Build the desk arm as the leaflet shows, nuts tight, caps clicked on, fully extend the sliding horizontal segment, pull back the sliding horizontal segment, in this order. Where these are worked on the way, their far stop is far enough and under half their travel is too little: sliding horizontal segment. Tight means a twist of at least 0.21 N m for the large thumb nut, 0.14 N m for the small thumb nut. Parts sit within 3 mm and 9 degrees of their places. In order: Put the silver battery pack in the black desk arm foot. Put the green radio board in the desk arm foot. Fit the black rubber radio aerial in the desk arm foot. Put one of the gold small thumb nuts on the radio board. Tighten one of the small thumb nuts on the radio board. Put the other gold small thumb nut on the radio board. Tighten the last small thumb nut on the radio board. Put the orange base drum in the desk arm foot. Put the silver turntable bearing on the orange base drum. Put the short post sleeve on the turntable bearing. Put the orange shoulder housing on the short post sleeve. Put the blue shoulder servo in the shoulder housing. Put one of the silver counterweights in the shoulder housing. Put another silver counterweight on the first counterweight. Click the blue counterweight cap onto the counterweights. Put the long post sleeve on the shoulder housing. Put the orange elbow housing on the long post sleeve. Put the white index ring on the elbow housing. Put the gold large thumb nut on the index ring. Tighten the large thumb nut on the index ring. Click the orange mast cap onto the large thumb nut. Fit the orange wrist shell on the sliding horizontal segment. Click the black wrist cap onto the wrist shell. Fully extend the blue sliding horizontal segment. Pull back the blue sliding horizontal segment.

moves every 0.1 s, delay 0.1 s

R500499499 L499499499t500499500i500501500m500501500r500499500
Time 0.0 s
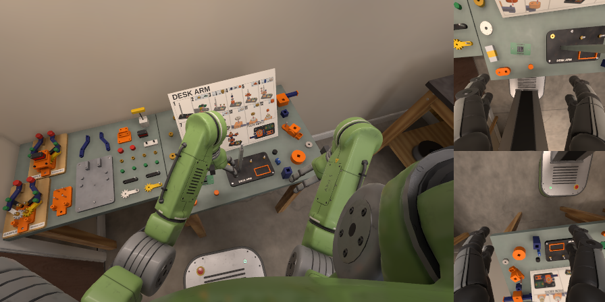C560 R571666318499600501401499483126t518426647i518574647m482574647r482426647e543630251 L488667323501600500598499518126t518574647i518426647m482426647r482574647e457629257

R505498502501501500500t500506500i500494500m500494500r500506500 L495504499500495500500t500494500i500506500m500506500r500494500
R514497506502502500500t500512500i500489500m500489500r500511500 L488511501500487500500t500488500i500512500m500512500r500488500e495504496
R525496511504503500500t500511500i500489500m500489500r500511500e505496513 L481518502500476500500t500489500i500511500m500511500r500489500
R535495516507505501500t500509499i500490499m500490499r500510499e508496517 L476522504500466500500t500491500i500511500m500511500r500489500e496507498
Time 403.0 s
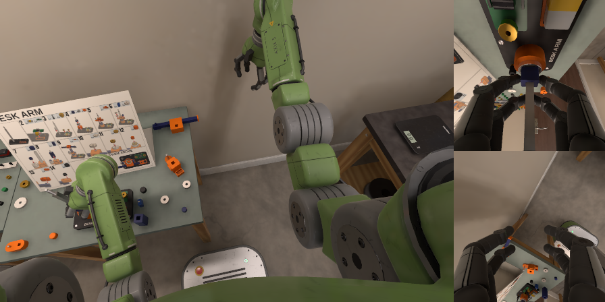C560 R519632397488599510566515426049t519467646i518532647m482533647r482466647e537593316 L377677299437576485520498402027t518522646i518479647m482493642r482509643e448641238

L506496500t500508500i500491499m500485502r500514502
L517494503t500513500i500486500m500477503r500521503
L529493509500502499500t500517500i500483500m500474503r500525503
L539493516500506498500m500480502r500519502
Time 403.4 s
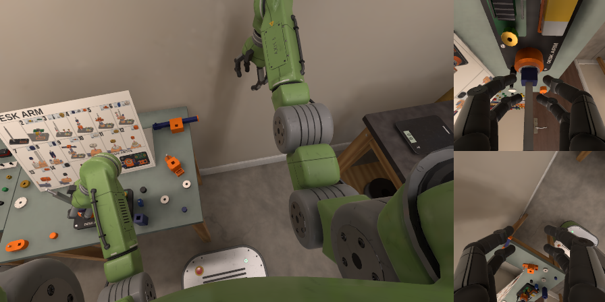C560 R519632397488599510566515426049t519467646i518532647m482533647r482466647e537593316 L383675301437576486519498402053t518535647i518466647m482472645r482528646e449640238

L545495523499512496500t500505500i500494500m500488501
L548497529499519494500r500505500
L549499533500524494500r500503500
L548501534500527494500
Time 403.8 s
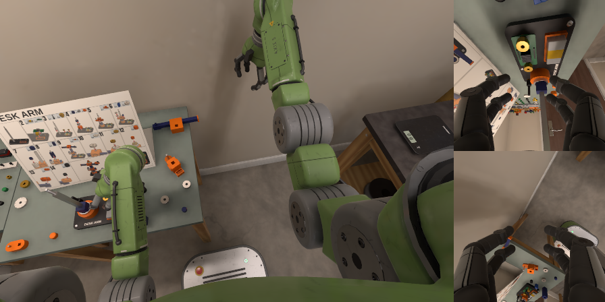C560 R519632397488599510566515426049t519467646i518532647m482533647r482466647e537593316 L402674313440580500495496400064t518540647i518460647m482460646r482539647e448640237

L548501534500530496500m500499500r500501500
L548500533501531497500
L549500534502531499500
L548501535503530501500
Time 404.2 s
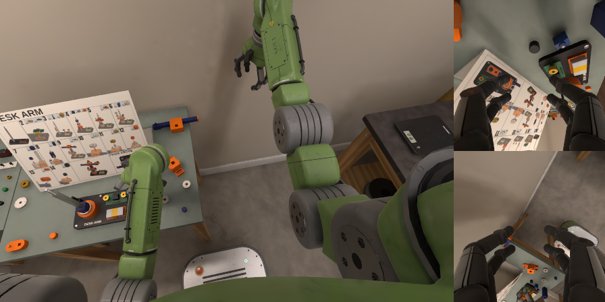C560 R519632397488599510566515426049t519467646i518532647m482533647r482466647e537593316 L422674328447582524455497411064t518540647i518460647m482460646r482540647e449640238

L547502534504528502500
L544502532504524503500
L539502527503518503500
L532500522503513502500
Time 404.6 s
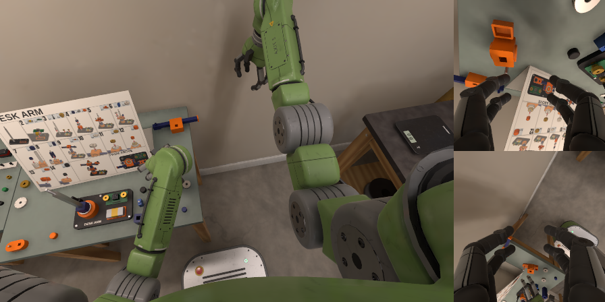C560 R519632397488599510566515426049t519467646i518532647m482533647r482466647e537593316 L439675342454578543429497430064t518540647i518460647m482460646r482540647e449641241

L521500514502508501500
L510500505
hold
hold
